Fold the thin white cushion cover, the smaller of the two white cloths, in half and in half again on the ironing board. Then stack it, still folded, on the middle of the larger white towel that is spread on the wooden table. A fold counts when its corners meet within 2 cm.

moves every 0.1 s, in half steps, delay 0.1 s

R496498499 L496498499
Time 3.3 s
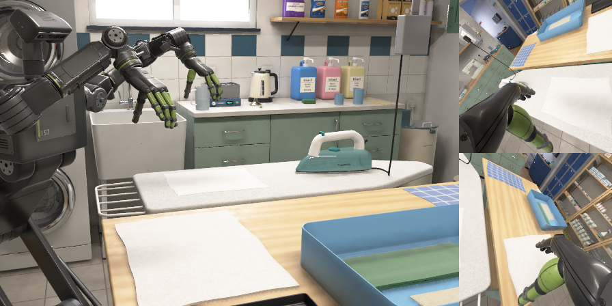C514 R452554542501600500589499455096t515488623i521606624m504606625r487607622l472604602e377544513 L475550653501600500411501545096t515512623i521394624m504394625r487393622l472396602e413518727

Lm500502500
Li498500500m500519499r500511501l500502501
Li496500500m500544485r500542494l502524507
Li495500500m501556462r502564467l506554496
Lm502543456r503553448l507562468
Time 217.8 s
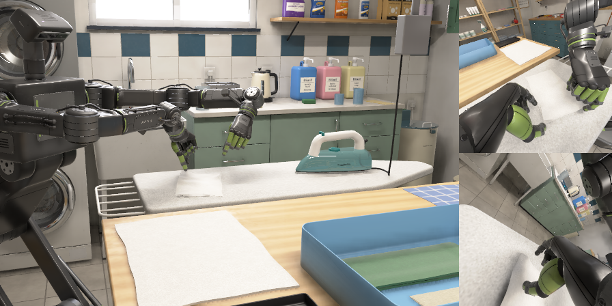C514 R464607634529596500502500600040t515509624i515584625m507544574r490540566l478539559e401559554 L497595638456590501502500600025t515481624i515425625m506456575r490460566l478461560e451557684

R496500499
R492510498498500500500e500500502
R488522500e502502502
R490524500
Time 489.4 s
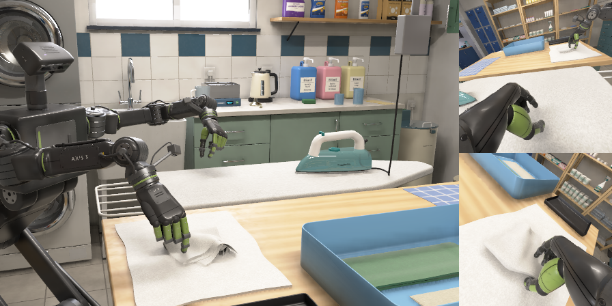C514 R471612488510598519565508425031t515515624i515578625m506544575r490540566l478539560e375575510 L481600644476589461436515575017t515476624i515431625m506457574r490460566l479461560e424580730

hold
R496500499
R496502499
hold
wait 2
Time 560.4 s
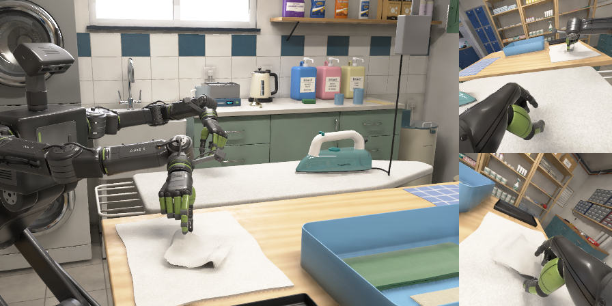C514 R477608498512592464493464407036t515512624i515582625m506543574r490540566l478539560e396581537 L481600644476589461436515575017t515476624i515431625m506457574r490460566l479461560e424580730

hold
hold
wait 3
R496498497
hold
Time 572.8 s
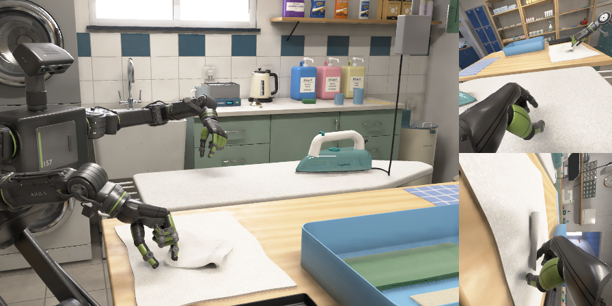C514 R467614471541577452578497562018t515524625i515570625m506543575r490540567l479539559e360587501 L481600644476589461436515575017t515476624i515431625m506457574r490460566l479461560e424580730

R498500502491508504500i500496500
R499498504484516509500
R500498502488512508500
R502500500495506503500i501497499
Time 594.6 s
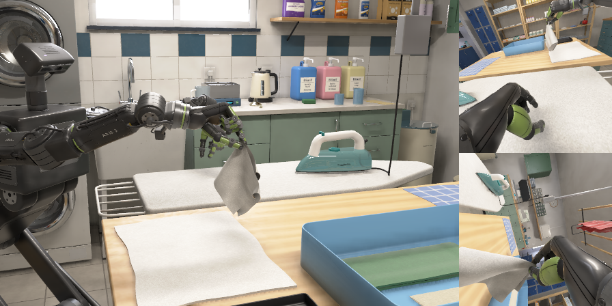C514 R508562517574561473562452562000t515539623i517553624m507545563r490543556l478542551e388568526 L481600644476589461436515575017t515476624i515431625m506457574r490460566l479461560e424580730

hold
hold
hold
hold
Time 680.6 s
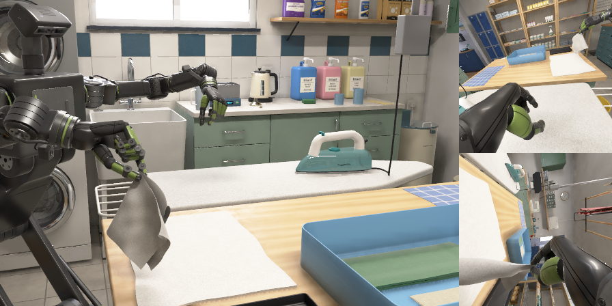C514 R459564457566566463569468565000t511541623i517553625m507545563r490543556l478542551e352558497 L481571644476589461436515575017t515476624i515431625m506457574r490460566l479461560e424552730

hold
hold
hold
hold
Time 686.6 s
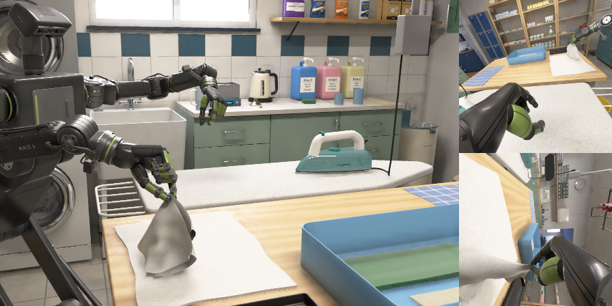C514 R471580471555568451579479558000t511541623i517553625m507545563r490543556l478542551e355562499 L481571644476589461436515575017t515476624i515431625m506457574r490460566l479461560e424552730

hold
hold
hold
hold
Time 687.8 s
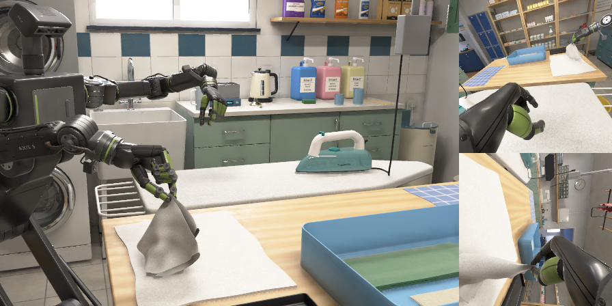C514 R471580471555568451579479558000t511541623i517553625m507545563r490543556l478542551e355562499 L481571644476589461436515575017t515476624i515431625m506457574r490460566l479461560e424552730

hold
hold
hold
hold
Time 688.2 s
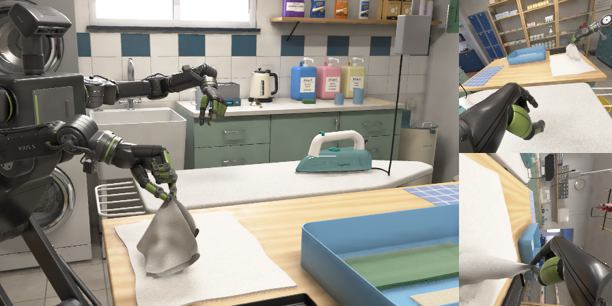C514 R471580471555568451579479558000t511541623i517553625m507545563r490543556l478542551e355562499 L481571644476589461436515575017t515476624i515431625m506457574r490460566l479461560e424552730

hold
hold
hold
hold
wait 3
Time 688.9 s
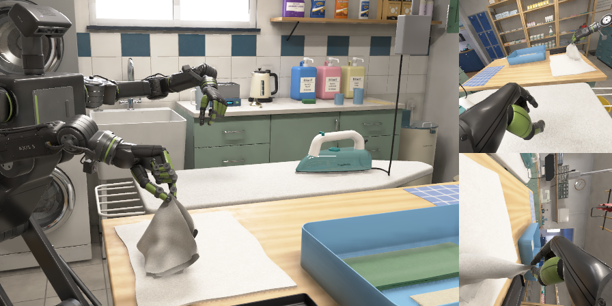C514 R471580471555568451579479558000t511541623i517553625m507545563r490543556l478542551e355562499 L481571644476589461436515575017t515476624i515431625m506457574r490460566l479461560e424552730

hold
hold
hold
hold
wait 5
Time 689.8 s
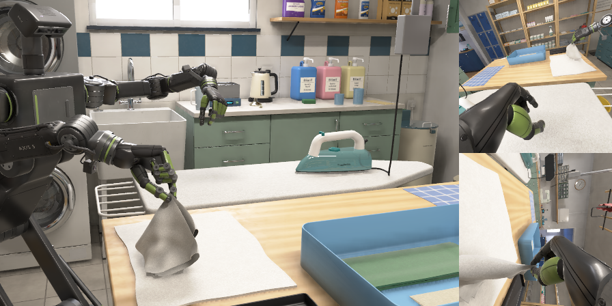C514 R471580471555568451579479558000t511541623i517553625m507545563r490543556l478542551e355562499 L481571644476589461436515575017t515476624i515431625m506457574r490460566l479461560e424552730

hold
hold
hold
hold
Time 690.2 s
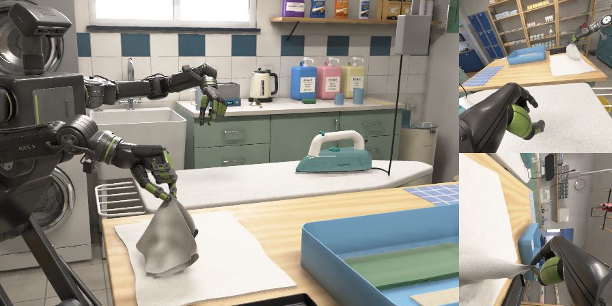C514 R471580471555568451579479558000t510541623i517553625m507545563r490543556l478542551e355562499 L481571644476589461436515575017t515476624i515431625m506457574r490460566l479461560e424552730

hold
hold
hold
hold
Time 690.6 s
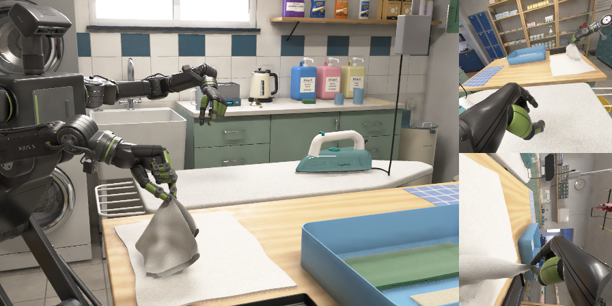C514 R471580471555568451579479558000t510541623i517553625m507545563r490543556l478542551e355562499 L481571644476589461436515575017t515476624i515431625m506457574r490460566l479461560e424552730

hold
hold
hold
hold
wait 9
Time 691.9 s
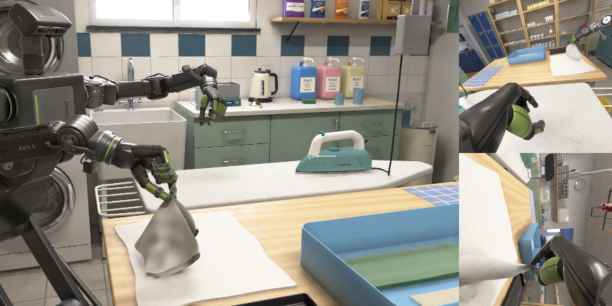C514 R471580471555568451579479558000t510541623i517553625m507545563r490543556l478542551e355562499 L481571644476589461436515575017t515476624i515431625m506457574r490460566l479461560e424552730

hold
hold
hold
hold
hold
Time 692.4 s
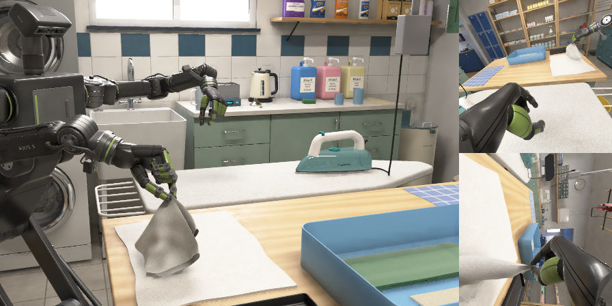C514 R471580471555568451579479558000t510541623i517553625m507545563r490543556l478542551e355562499 L481571644476589461436515575017t515476624i515431625m506457574r490460566l479461560e424552730

hold
R518518522495498507500e520494510
R540538544489494514500e547492521
R551546555487492516500
R547546552489494514500
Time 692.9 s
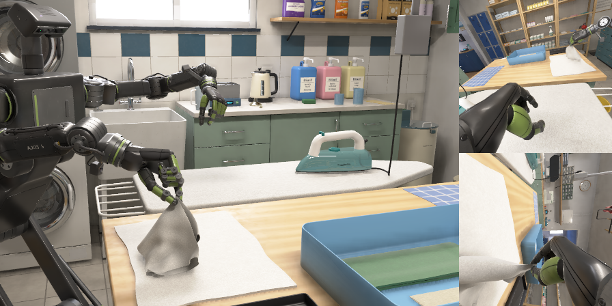C514 R475584475552569449578485561000t510541623i517553625m507545563r490543556l478542551e360561501 L481571643476589462436515575017t515476624i515431625m506457574r490460566l479461560e424552730

R528526534492496509500
R506506511
hold
hold
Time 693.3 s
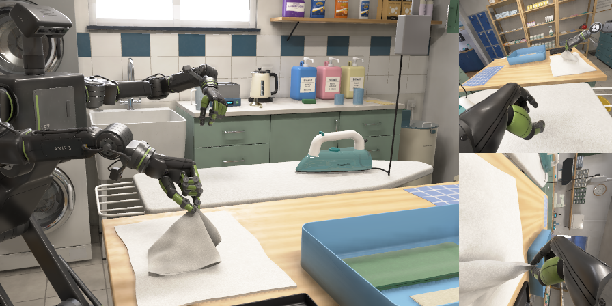C514 R482590483549569447577494564000t510541623i517553625m507545563r490543556l478542551e367562505 L481571644476589461436515575017t515476624i515431625m506457574r490460566l479461560e424552730

hold
hold
R500500500
hold
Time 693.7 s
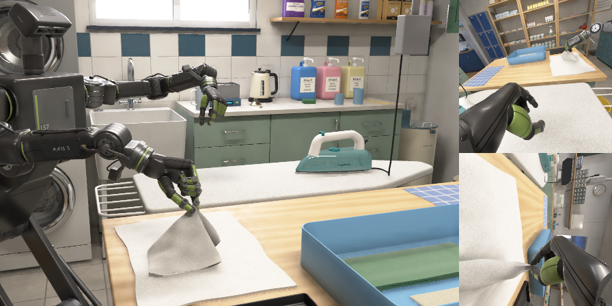C514 R482590482549569447577494564000t510541623i517553625m507545563r490543556l478542551e367562505 L481571644476589461436515575017t515476624i515431625m506457574r490460566l479461560e424552730

hold
hold
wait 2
Rt508522491
hold
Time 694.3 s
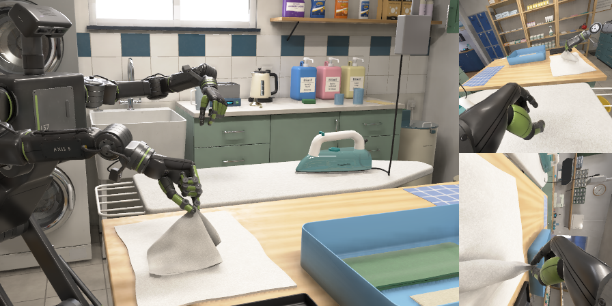C514 R482591482549569447577494564000t510541623i517553625m507545563r490543556l478542551e367562505 L481571644476589461436515575017t515476624i515431625m506457574r490460566l479461560e424552730

hold
hold
hold
hold
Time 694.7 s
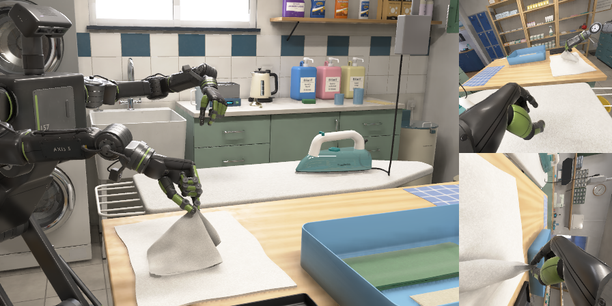C514 R482591482549569447577494564000t510541623i517553625m507545563r490543556l478542551e367562505 L481571644476589461436515575017t515476624i515431625m506457574r490460566l479461560e424552730

hold
hold
hold
hold
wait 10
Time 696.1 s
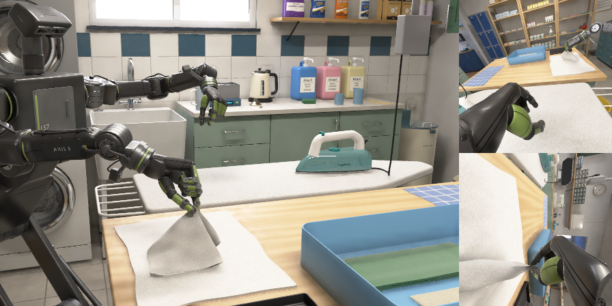C514 R482591482549569447577494564000t510541623i517553625m507545563r490543556l478542551e367562505 L481571644476589461436515575017t515476624i515431625m506457574r490460566l479461560e424552730

Ri504478489
hold
hold
hold
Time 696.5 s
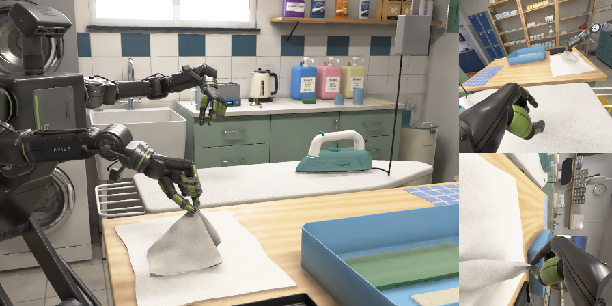C514 R482591482549569447577494564000t509541623i517553625m507545563r490543556l478542551e367562505 L481571644476589461436515575017t515476624i515431625m506457574r490460566l479461560e424552730

hold
hold
hold
hold
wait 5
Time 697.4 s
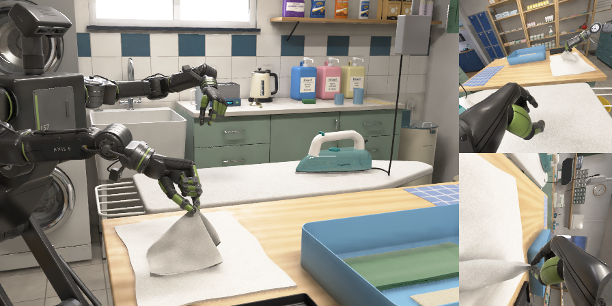C514 R482591482549569447577494564000t509541623i517553624m507545563r490543556l478542551e367562505 L481571644476589461436515575017t515476624i515431625m506457574r490460566l479461560e424552730

hold
hold
hold
hold
hold
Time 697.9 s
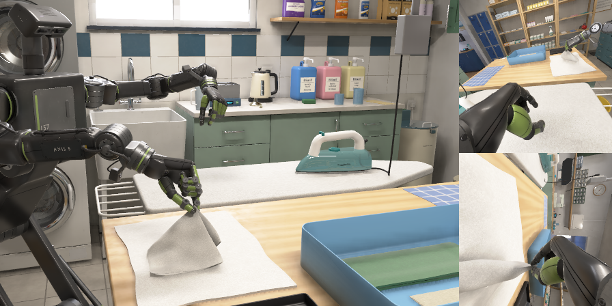C514 R482591482549569447577494564000t509541623i517553624m507545563r490543556l478542551e367562505 L481571644476589461436515575017t515476624i515431625m506457574r490460566l479461560e424552730

hold
hold
hold
hold
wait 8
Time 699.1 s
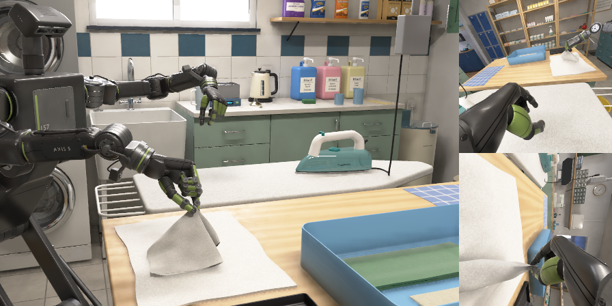C514 R482591482549569447577494564000t509541623i517553624m507545563r490543556l478542551e367562505 L481571644476589461436515575017t515476624i515431625m506457574r490460566l479461560e424552730

hold
hold
hold
hold
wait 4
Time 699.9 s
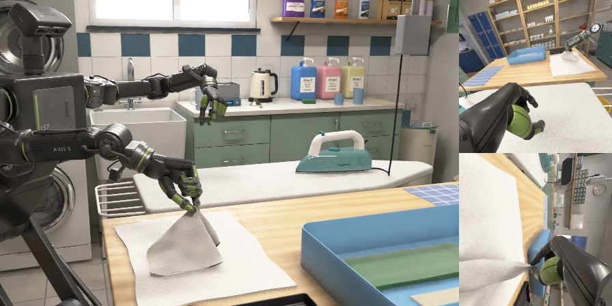C514 R482591482549569447577494564000t509541623i517553624m507545563r490543556l478542551e367562505 L481571644476589461436515575017t515476624i515431625m506457574r490460566l479461560e424552730

R520520522495498507500
R542544545489494514500
R554556559487492516500
R552554557485494515500
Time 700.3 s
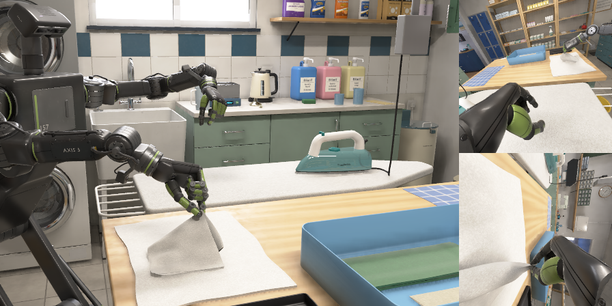C514 R486595487547570446576500565000t509541623i517553624m507545563r490543556l478542551e373562510 L481571644476589462436515575017t515476624i515431625m506457574r490460566l479461560e424552730

R544548549487496514500
R535538539490496510500
R527532532490498508500
R513516519493498505500
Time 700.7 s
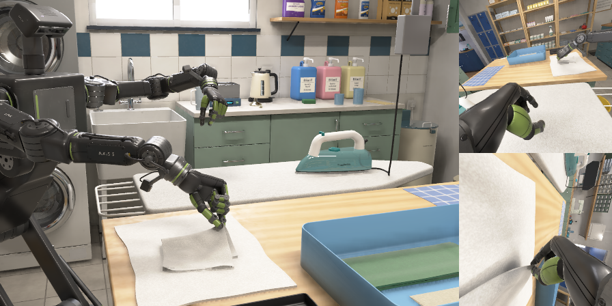C514 R497607497542569441572514568000t509541623i517553624m507545563r490543556l478542551e388563526 L481571644476589461436515575017t515476624i515431625m506457574r490460566l479461560e424552730

R501502506
R494498499500500500500
R494498501
Rt508521491i504479490
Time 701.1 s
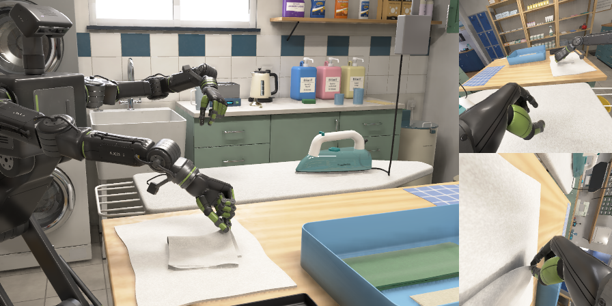C514 R499609500541568439571518568000t509541623i517553624m507545563r490543556l478542551e393562533 L481571644476589461436515575017t515476624i515431625m506457574r490460566l479461560e424552730

Rt507511496i502489495m500500502r500499502l500499501
R496498501t506493501i499506500m500499504r500499504l501498505
Rt506482502i498517501m500499509r500498508l500499506
Rt506480502i498519501m500499506l500499504
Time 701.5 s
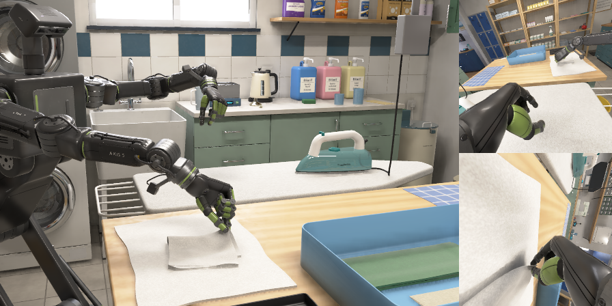C514 R499609500540568439571518568000t510540623i517554624m507544565r490542558l478541552e393562533 L481571644476589461436515575017t515476624i515431625m506457574r490460566l479461560e424552730

Rt502485501r500500504
Rt501495500i500505500m500500502r500500502l500500502
Rr500500502
Rt500501500i500499500m500500502l501500502
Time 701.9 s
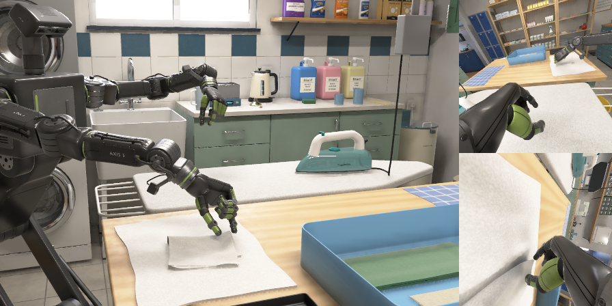C514 R499609500541568439571518568021t515522625i515572625m507543571r490541564l478540557e393562533 L481571644476589461436515575017t515476624i515431625m506457574r490460566l479461560e424552730

Rm500500502
hold
Rl500499501
hold
R494500499
Rl501500500
hold
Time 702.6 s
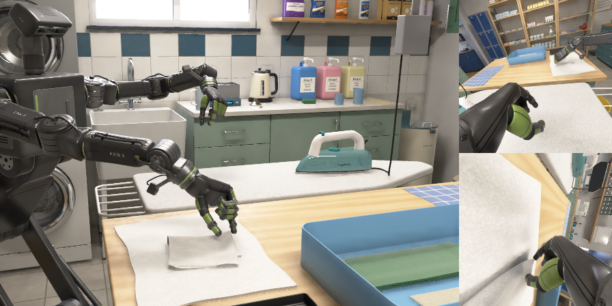C514 R499610499540568439571518568020t515523625i515571625m507543574r490540566l478539559e393562533 L481571644476589461436515575017t515476624i515431625m506457574r490460566l479461560e424552730

R496498501
hold
R496498501
hold
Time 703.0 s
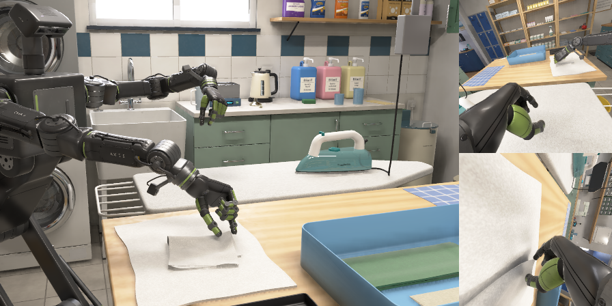C514 R499610499541568439571518568020t515523625i515571625m507543574r490540566l479539559e393562534 L481571644476589461436515575017t515476624i515431625m506457574r490460566l479461560e424552730

R494496501
R491490504
R488482510
R485470515
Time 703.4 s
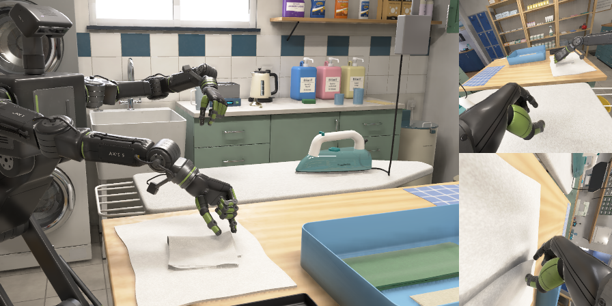C514 R499609500540568439571518568020t515523625i515571625m507543574r490540566l479539559e392563532 L481571644476589461436515575017t515476624i515431625m506457574r490460566l479461560e424552730

R481462515502500498500
R480464500511502496500e474486465
R479468484518502493500
R480470476522502492500
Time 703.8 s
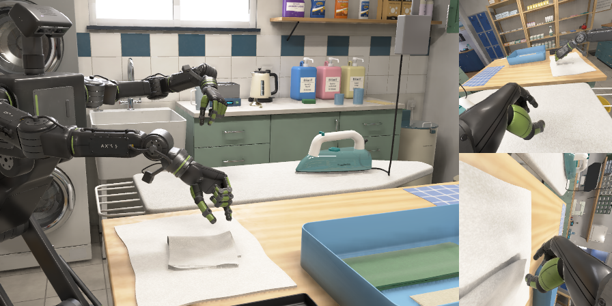C514 R495602501541570442572513568020t515523625i515571625m507543574r490540566l479539559e386561523 L481571644476589461436515575017t515476624i515431625m506457574r490460566l479461560e424552730

R478476475522502490500
R479478473522502490500
R479480473524502490500
R479484473527502489500
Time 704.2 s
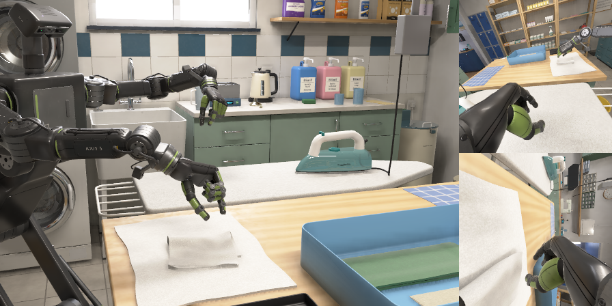C514 R492597496546576454573497568020t515523625i515571625m507543574r490540566l479539559e381561517 L481571644476589461436515575017t515476624i515431625m506457574r490460566l479461560e424552730

R477490471527504489500
R475496471527504489500
R475498469527504489500
R473502468527502489500
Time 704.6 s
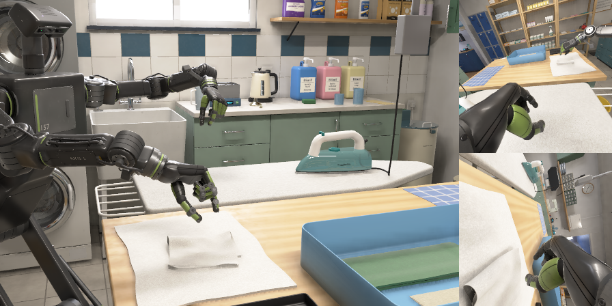C514 R488596491551580468574478563020t515523625i515571625m507543574r490540566l479539559e376564513 L481571644476589461436515575017t515476624i515431625m506457574r490460566l479461560e424552730

R473502468527502489500
R473508468527504489500
R473508468527504487500
R474510466527502489500
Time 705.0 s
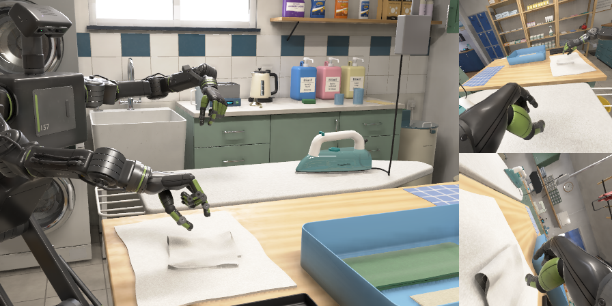C514 R483597485557580483573459555020t515523625i515571625m507543574r490540566l479539559e373568511 L481571644476589461436515575017t515476624i515431625m506457574r490460566l479461560e424552730

R477510469524502490500
R487506485515502495500
R493500497
hold
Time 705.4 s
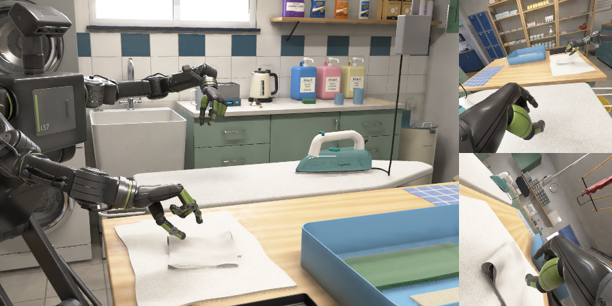C514 R480599480562579494571448548020t515523625i515571625m507543574r490540566l479539559e374569512 L481571644476589461436515575017t515476624i515431625m506457574r490460566l479461560e424552730

hold
R496498501
Rt500499500i500501500
R496496501504508501500t500494500i500505500
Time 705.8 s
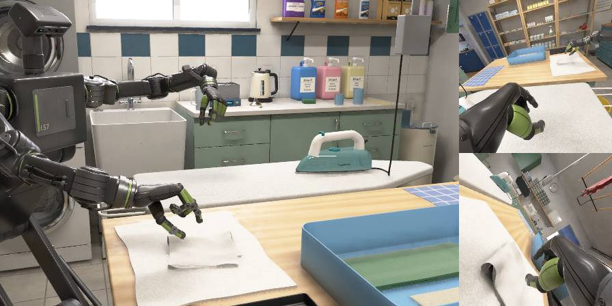C514 R480599480561579494571448548020t515523625i515571625m507543574r490540566l479539559e374569512 L481571644476589461436515575017t515476624i515431625m506457574r490460566l479461560e424552730

R495492507510518502500
R492490511512524502500i500504500
R493488513514526503500e452510473
R493490513514526503500
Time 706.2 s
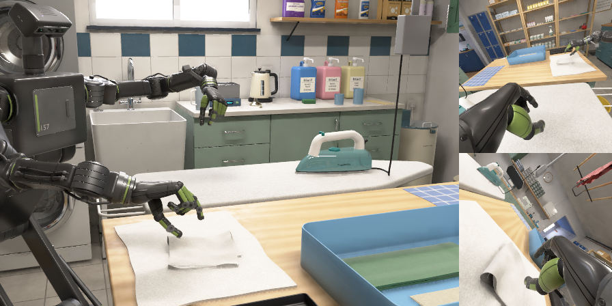C514 R479598481559580491578447534028t515517625i515576625m507543574r490540566l479539559e367574508 L481571644476589461436515575017t515476624i515431625m506457574r490460566l479461560e424552730

R496490511514526503500
R496490511514528503500
R496490511514528501500
R495490513516526501500
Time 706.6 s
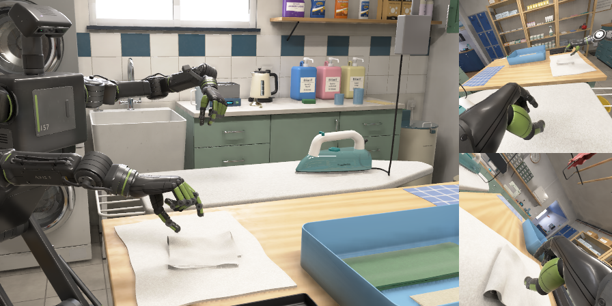C514 R479597484555583487584447512028t515517625i515576625m507543574r490540566l479539559e359571503 L481571644476589461436515575017t515476624i515431625m506457574r490460566l479461560e424552730

R495492513516526503500
R496492511516526503500
R496494509516526503500
R498496510514528503500
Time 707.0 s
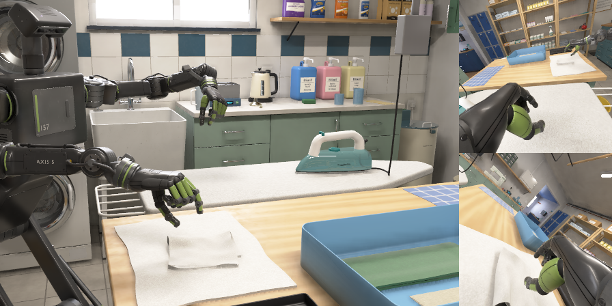C514 R478595486551585487585448490028t515517625i515576625m507543574r490540566l479539559e357567501 L481571644476589461436515575017t515476624i515431625m506457574r490460566l479461560e424552730

R498496510514528503500
R498496510513528505500
R498498508513526505500
R498500508514526503500
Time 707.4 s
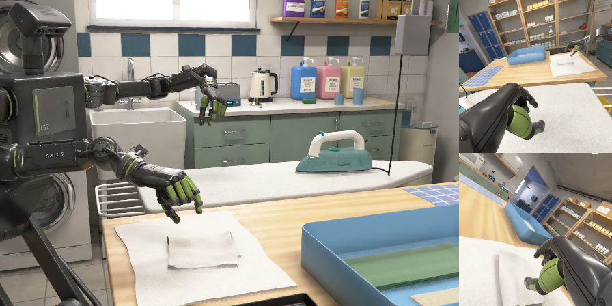C514 R478595488545588486582452468028t515517625i515576625m507543574r490540566l479539559e359571502 L481571644476589461436515575017t515476624i515431625m506457574r490460566l479461560e424552730

R500500508514526503500
R500500508514526503500
R500502508514528503500
R500506508513528505500
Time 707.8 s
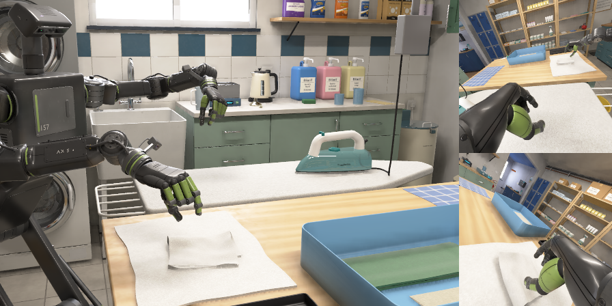C514 R478596490541590487574458447028t515517625i515576625m507543574r490540566l479539559e363573505 L481571644476589461436515575017t515476624i515431625m506457574r490460566l479461560e424552730

R500506508513526505500
R500504508513526505500e527494517
R501506506514526503500e529492518
R501508506512526502500
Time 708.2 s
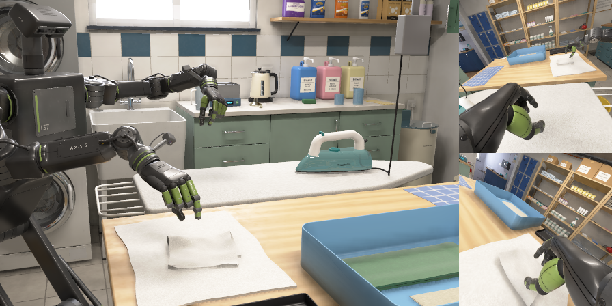C514 R479597492536593489563467429028t515517625i515576625m507543574r490540566l479539559e368573509 L481571644476589461436515575017t515476624i515431625m506457574r490460566l479461560e424552730

R503508507511526504500
R503508507513526505500
R503508507514526503500
R501510506514528503500
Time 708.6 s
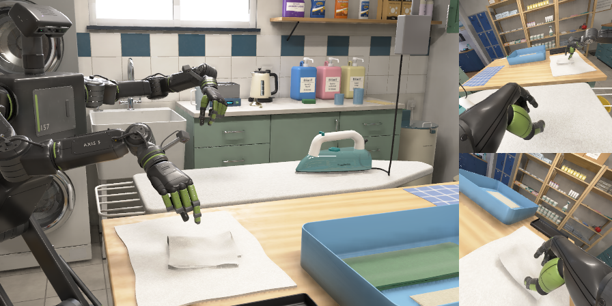C514 R480600494531595491548476416028t515517625i515576625m507543574r490540566l479539559e375572514 L481571644476589461436515575017t515476624i515431625m506457574r490460566l479461560e424552730

R501510506513528505500
R503510505513526505500
R503510505514526503500
R501508504510520502500
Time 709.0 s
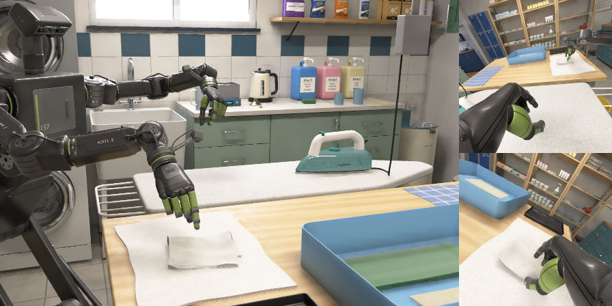C514 R481603495527596495531487406028t515517625i515576625m507543574r490540566l479539559e381571520 L481571644476589461436515575017t515476624i515431625m506457574r490460566l479461560e424552730

hold
hold
R496498499500500500500
R496498499
